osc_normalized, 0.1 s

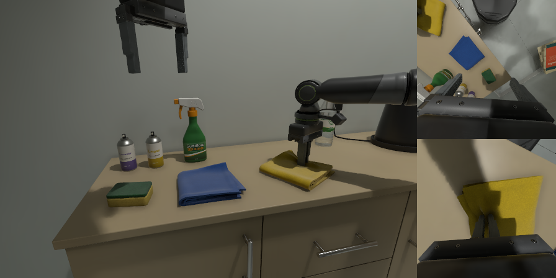R 396 -401 27, 0 0 -100, 32 95 0, 9. L 598 -42 309, 0 0 -100, 0 100 0, 110. Camera 299 244 286, 55 -79 -29, -83 -56 -4

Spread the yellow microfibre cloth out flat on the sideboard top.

[-0.060, -0.031, 0.001, -0.006, 0.001, -0.068, 0.85, 0.000, 0.000, 0.000, 0.000, 0.000, 0.000, -1.00]
